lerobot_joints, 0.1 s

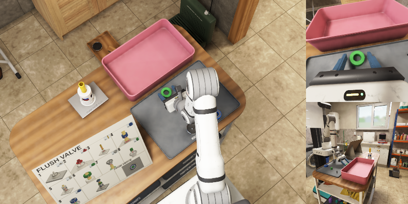R joints 28 47 133 156 55 1, 557 -175 34, 81 -5 -58, -6 -100 -1, 63. Torso joints 580. Base. Camera 3 266 1654, 32 -21 -93, -58 -81 -2
{"j1.pos": 27.6, "j2.pos": 47.2, "j3.pos": 133.0, "j4.pos": 155.7, "j5.pos": 54.9, "j6.pos": 0.6, "grip.pos": 57, "t1.pos": 579.8, "forward.pos": 0.0, "left.pos": 0.0, "turn_left.pos": 0.0}

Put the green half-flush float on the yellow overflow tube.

{"j1.pos": 27.5, "j2.pos": 48.1, "j3.pos": 132.4, "j4.pos": 155.9, "j5.pos": 55.1, "j6.pos": 0.5, "grip.pos": 57, "t1.pos": 579.8, "forward.pos": -0.1, "left.pos": 0.0, "turn_left.pos": 0.0}
